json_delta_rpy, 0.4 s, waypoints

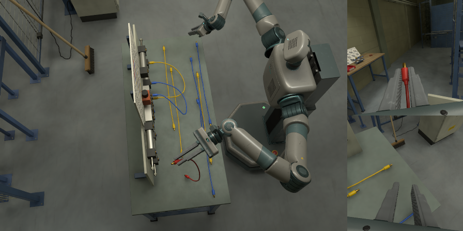R 514 -457 1069, 51 -40 -76, -66 -75 -4, 26. L 700 458 1412, 90 42 -14, 42 -91 1, 15. Base. Camera 706 783 2715, -1 -38 -93, -99 11 -4

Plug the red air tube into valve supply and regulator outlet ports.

{"right": {"position": {"x": 0.2, "y": 0.0, "z": 0.0}}, "left": {"position": {"x": -2.1, "y": -12.8, "z": 51.9}, "rotation": {"roll": 1.7, "pitch": -2.2, "yaw": -7.5}, "grip": 0.00}}
